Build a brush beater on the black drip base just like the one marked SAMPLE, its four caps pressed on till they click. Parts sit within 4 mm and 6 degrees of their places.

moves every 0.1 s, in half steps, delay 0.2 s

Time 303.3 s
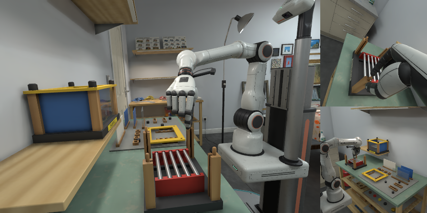C511 R528551397497600492466491406010t521544677i522589679m509562605r485557594l470556585e630480468

R488452505504506500500
R475454514506514500500
R462462525510522497500
R453474536510526497500
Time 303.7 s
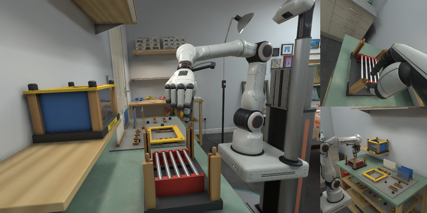C511 R527544397497600493464493407010t521544677i522589679m509562605r485557594l470556585e630480468

R451484542508526497500
R459492541504522500500
R467496537502518500500
R478498528502514500500
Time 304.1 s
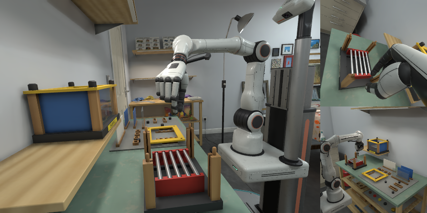C511 R516538405499600500446500416010t521544677i522589679m509562605r485557594l470556585e625480466

R485500519502510500500
R493500511
hold
hold
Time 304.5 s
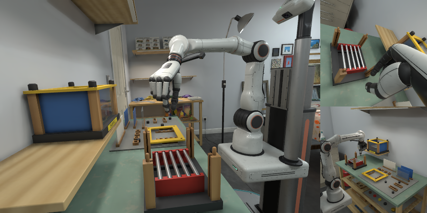C511 R511538410500600501438501421010t521544677i522589679m509562605r485557594l470556585e624480466

hold
Rt500499500i500502500m500500501
Rt499486502i500516502m499501516
Rt499465503i504537503m498513544
Rt501455501i509547500m496550564
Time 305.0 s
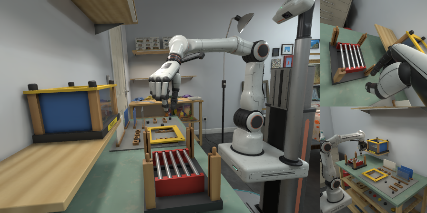C511 R511538410500600501438501421017t521540677i522594679m509562611r485557594l470556585e624480466

Rt501459496i508531498m500580550
Rt501475495i508521495m502568522
hold
Rm502511499
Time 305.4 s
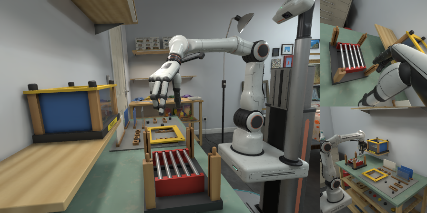C511 R511538410500600501438501421121t522492677i530640680m506628678r485557594l470556585e624480466

hold
R500498506500502500500t500507501i500493501m500496500
R493498517500506500500t500513501i500487501m500489500
R486498529500510500500t500515501i500485501m500487500
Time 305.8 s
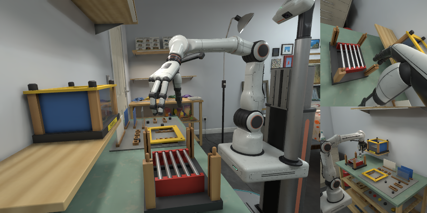C511 R511538410500600501438501422136t522487676i534646677m509647678r485557594l470556585e624480466

R477500544500516500500t499512500i500487500m500488500
R470502554502520500500t499512500i500488500m500488500
R463504565502524500500t500513500i500488500m500488500
R457504571502526500500t500512500i500488500m500488500
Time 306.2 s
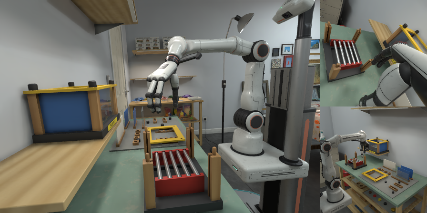C511 R505538418500600502429501429102t521505677i534627678m509630678r485557594l470556585e624480466

R453504572502526500500t500511500i500488500m500488500
R451504568502526502500t500509500i500488500m500488500
R448506562502524502500t500509500i500488500m500488500
R444508562502524502500t500509500i500488500m500488500
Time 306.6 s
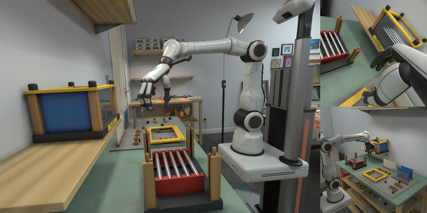C511 R496539431502600502418502442074t521518677i534613678m509616678r485557594l470556585e621480465

R440510561502526500500t500509500i500488500m500488500
R440510557502526500500t500510500i500488500m500488500
R438510553502524502500t500510500i500494500m500488500
R436510551502524504500t500511500i500495500m500495500
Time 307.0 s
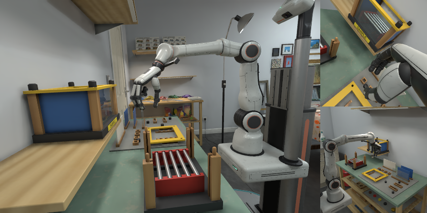C511 R481541446503600501408503461043t521531677i534594678m509598678r485557594l470556585e610480465

R433510549502522502500t500509500i500497500m500495500
R431510545502520502500t500503499i499496499m500497499r500500499l501500499
R429512543502520502500t501509497i499493498m500492498r500500496l501500497
R429514537500520504500t500501500i500499500m500499500r501500500l501500500
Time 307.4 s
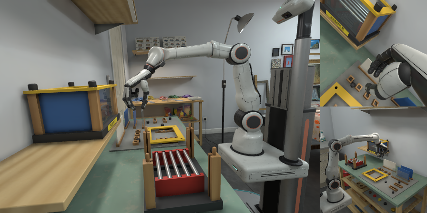C511 R465544456504600502403504477025t521543677i534589678m509590678r485557594l470556585e598482467

R426518532500520504500t500507499i500498500m500498500r500500499l500500499
R428522523502518504500t501512497i499496499m500496498r500501496l500501497
R439526513502514502500t500499500i500501500m500501500r500500501l500500501
R454526503502510502500t499493502i501504501m500504501
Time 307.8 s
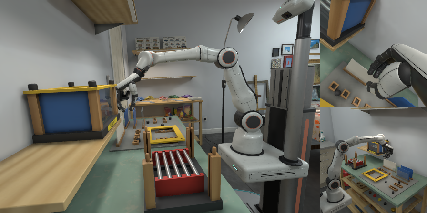C511 R448548464504600501400504492012t522551674i533584677m509585676r486557591l470556582e583487468

R468524498502506504500m500504502r500500503
R480518497500504504500r500500501
R492508499
hold
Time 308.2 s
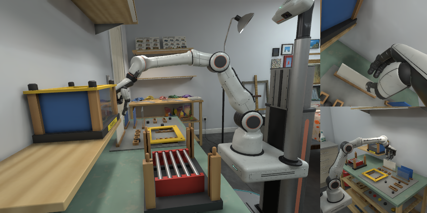C511 R440554465504600502400504497022t521545676i534588678m509589678r486557593l470556584e577490468

hold
hold
hold
hold
R502498498
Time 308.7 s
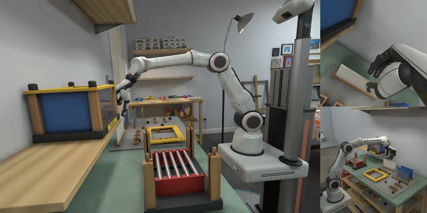C511 R440554464503600501400503498022t521545676i534588678m509588678r486557593l470556584e577490468

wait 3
R502500502
R504502502
R504506500
R504508500
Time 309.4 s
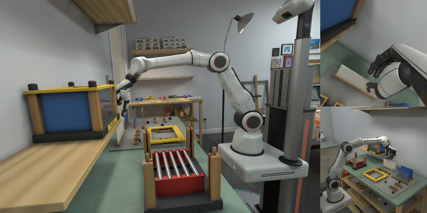C511 R440554464503600501400503498022t521545676i534588678m509588678r486557593l470556584e577490468

R502510500
R502508502
R502508500
R502510500
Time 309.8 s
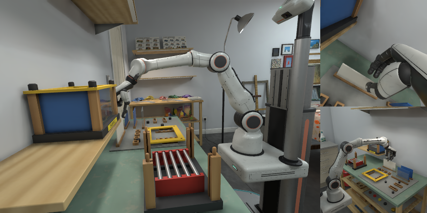C511 R440557464503600501400503498022t521545676i534588678m509588678r486557593l470556584e577490468

R502510500
R502510502
R502508502
R502510500
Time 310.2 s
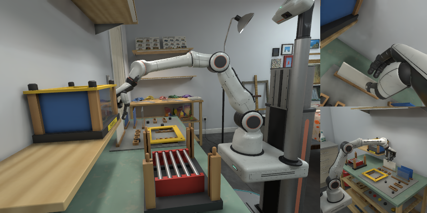C511 R440559464503600501400503498022t521545676i534588678m509588678r486557593l470556584e577490468

R502510500
R502510500
R502508502
R502508500
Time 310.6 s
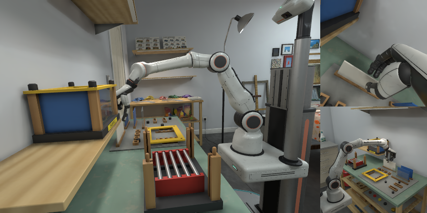C511 R440562464503600501400503498022t521545676i534588678m509588678r486557593l470556584e577490468

R502508500
R502508500
R502506502
hold
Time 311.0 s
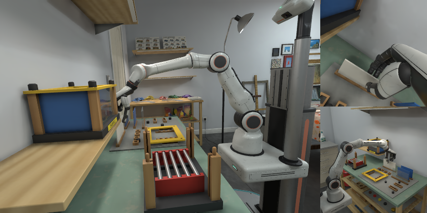C511 R440564464503600501400503498022t521545676i534588678m509588678r486557593l470556584e577490468

hold
hold
Rt500505500i500496500m500495500
hold
Rt500505500i500495500m500495500
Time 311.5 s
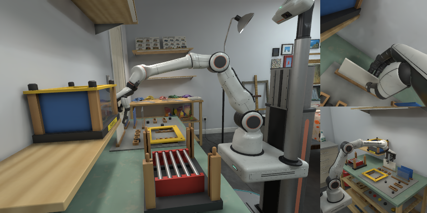C511 R440565464503600501400503498020t521546676i534587678m509587678r486557593l470556584e577490468

Rt500504500i500495500m500495500
Rt500504500i500495500m500495500
Rt500504500i500495500m500495500
Rt500504500i500495500m500495500
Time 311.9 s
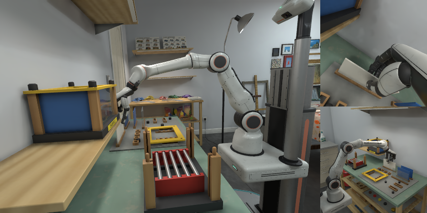C511 R440565464503600501400503498008t521551676i534581678m509581678r486557593l470556584e577490468

Rt500504500i500495500m500495500
Rt500503499i499498499m500498499
Rt501511496i498496498m499496497r500500497l500500498
Rt502518493i498493497m499493495r500500496l500500496
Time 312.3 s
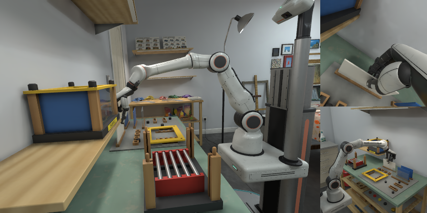C511 R440565464502600501400503498001t521554677i534576678m509576679r486557593l470556584e577490468

Rt502519493i498492497m499491496r500500496l501501496
Ri498491497r500500496l501501496
Rm499491496r500500496l501501497
Rr500501496l500501497
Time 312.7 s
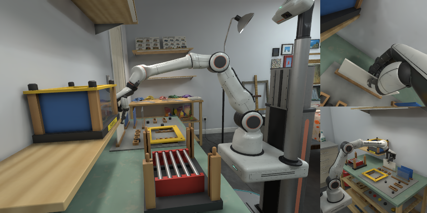C511 R440565464503600501400503498000t521556676i533576678m509576678r486557589l470556580e577490468

Rr500501496l500501497
hold
Rr500501496l500501497
R502494500
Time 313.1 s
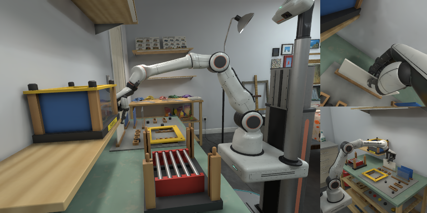C511 R440565464502600501400502498000t521556676i533576678m508576678r486558584l470558576e577490468

R502492500
R502490500r499502498l500501498
R502488502
R502484502
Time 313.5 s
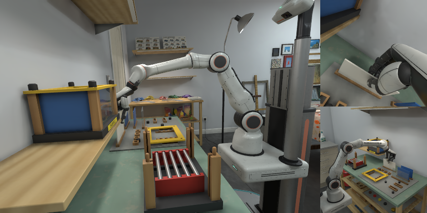C511 R440564464502600501400503498000t521556676i533576678m508576678r486559580l470559573e577490468

R502482502
R502478500
R502478500
R502480500
